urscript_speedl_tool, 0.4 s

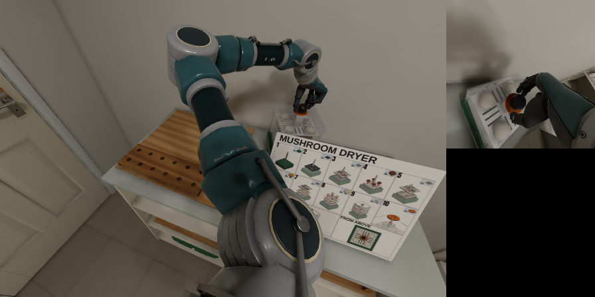R 303 357 581, -1 100 -1, 88 2 47, 45, tips 15 17 124, 24 77 126, 7 77 126, -10 40 64, -21 39 57. Base. Head -68 45. Camera 613, 0 71 70, 100 0 0

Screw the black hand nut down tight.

speedl(in_tool([-0.002, -0.002, 0.002, 0.00, -0.01, -1.53]), a=5)
rq_move(135)
set_thumb([0.000, 0.000, 0.000])
set_index([0.000, 0.000, 0.000])
set_middle([0.000, 0.000, 0.000])
set_ring([0.000, 0.000, 0.002])
set_little([-0.002, -0.002, 0.003])
set_base([0.000, 0.000, 0.000])
set_head([0.00, 0.00])
